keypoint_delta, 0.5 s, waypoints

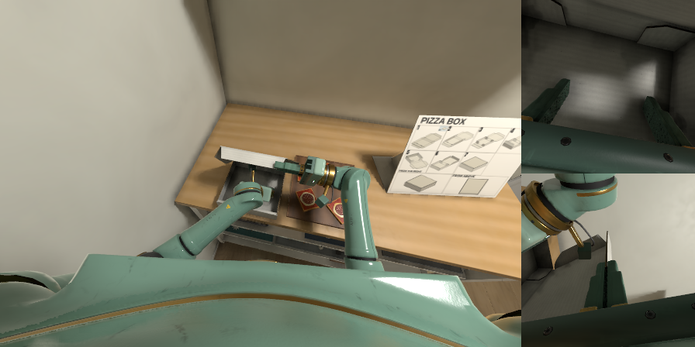R 53 418 302, -97 0 25, -6 -97 -24, 2. L -5 614 337, 15 80 58, 97 0 -24, 95. Base. Camera 1513, 0 83 55, 100 0 0

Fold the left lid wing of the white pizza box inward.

R497501490500496499500505501 L499506502503503496494502498 B500500500
